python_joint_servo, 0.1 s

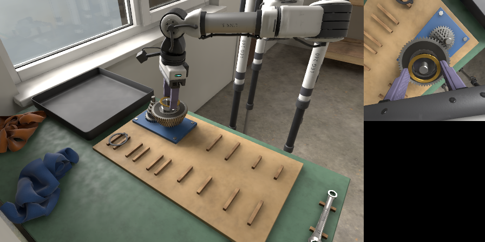R joints -36 109 88 106 75 81 -30, 712 -174 123, 9 -8 -99, -64 -77 0, 61. Torso joints 556. Camera 1232 205 545, -66 -43 -62, -53 85 -3
arm.servo_j([-0.622, 1.896, 1.532, 1.846, 1.306, 1.418, -0.529])
arm.gripper.move(0.061)
torso.move(0.556)

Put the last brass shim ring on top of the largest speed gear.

arm.servo_j([-0.622, 1.894, 1.535, 1.847, 1.310, 1.415, -0.531])
arm.gripper.move(0.047)
